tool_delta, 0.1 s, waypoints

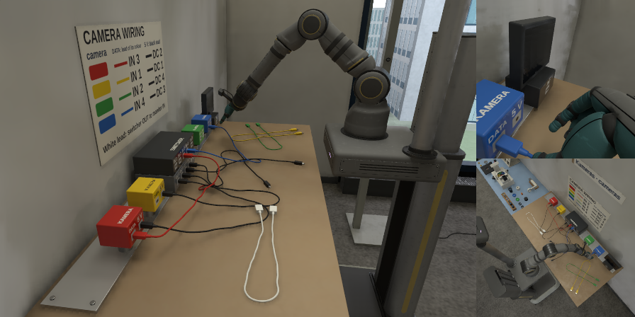R -62 404 1299, -55 83 10, 17 0 98, 17, tips 13 19 104, 13 60 105, 5 37 62. Base. Camera 495, 0 41 91, 100 -1 0

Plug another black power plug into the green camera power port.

R463517469480501528501t500500500i500499500m500500500 B500499500
